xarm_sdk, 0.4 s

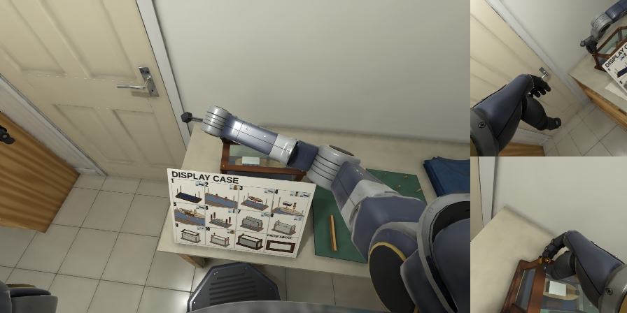R 579 -47 979, 0 0 -100, 92 -40 0, 11, tips 13 34 124, 24 58 125, 6 62 125, -10 41 61, -22 40 55. L 376 413 1259, 18 -11 -98, -85 49 -21, 66, tips 15 -6 125, 21 -87 125, 4 -87 125, -12 -88 122, -27 -89 109. Base. Head -9 56. Camera 100 -8 1578, 55 -8 -83, -15 -99 0
right.set_servo_cartesian([578.6, -47.2, 979.3, -179.9, 0.1, 66.6])
right.set_gripper_position(99)
right.move_thumb(12.8, 34.0, 123.7)
right.move_index(23.5, 58.4, 125.1)
right.move_middle(6.4, 61.8, 125.4)
right.move_ring(-10.2, 41.2, 60.6)
right.move_little(-21.7, 40.1, 54.7)
left.set_servo_cartesian([376.0, 412.7, 1259.2, -167.9, -0.1, -120.0])
left.set_gripper_position(583)
left.move_thumb(15.2, -6.4, 124.8)
left.move_index(21.5, -87.2, 125.4)
left.move_middle(4.1, -87.4, 125.4)
left.move_ring(-12.4, -87.7, 121.6)
left.move_little(-27.1, -88.7, 109.3)
base.move(0.0, 0.0, 0.0)
head.move(-8.5, 56.5)

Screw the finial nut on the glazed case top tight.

right.set_servo_cartesian([581.5, -47.6, 974.0, -180.1, 0.0, 18.9])
right.set_gripper_position(0)
right.move_thumb(16.9, 47.1, 119.8)
right.move_index(22.4, 52.4, 123.1)
right.move_middle(5.9, 54.1, 122.4)
right.move_ring(-10.1, 42.4, 57.6)
right.move_little(-21.5, 41.2, 53.2)
left.set_servo_cartesian([377.1, 412.6, 1259.0, -168.0, -0.1, -120.0])
left.move_index(21.5, -87.0, 125.4)
left.move_middle(4.1, -87.7, 125.3)
left.move_ring(-12.1, -88.1, 121.6)
left.move_little(-27.5, -89.7, 109.0)
